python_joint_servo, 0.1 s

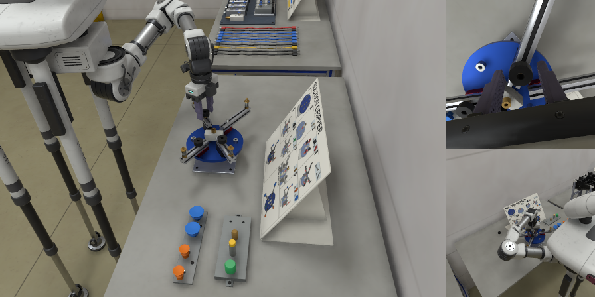R joints -64 111 72 136 63 87 -40, 545 -54 151, 0 0 -100, 56 83 0, 44. Torso joints 607. Base. Camera 661 -1060 820, -5 77 -63, 100 2 -5
arm.servo_j([-1.118, 1.945, 1.254, 2.365, 1.093, 1.514, -0.694])
arm.gripper.move(0.044)
torso.move(0.607)
base.move(0.000, 0.000, 0.000)

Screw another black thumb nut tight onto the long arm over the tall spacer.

arm.gripper.move(0.037)
